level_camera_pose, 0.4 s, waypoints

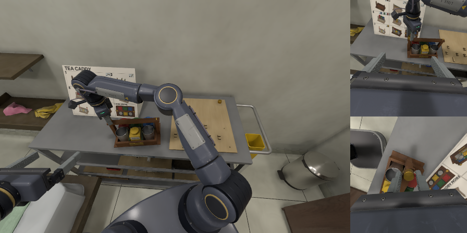R -324 536 420, 0 100 0, -52 0 85, 34. L -332 369 158, 0 53 85, 100 0 0, 110. Base. Camera 691, 0 77 63, 100 0 0
R419634355500600500448500585034 L417592290500553585600500500110 B500500500

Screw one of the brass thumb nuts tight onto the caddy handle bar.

R419634355500600500401500514034 L417592289500553585600500500110
